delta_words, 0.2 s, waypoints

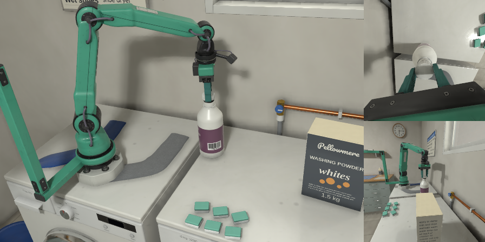R 36 581 1107, 0 100 0, -9 0 -100, 43. Camera 823, -5 52 85, 100 9 0

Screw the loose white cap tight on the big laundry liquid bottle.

R down 18 near 1 tipaway 0 close 10
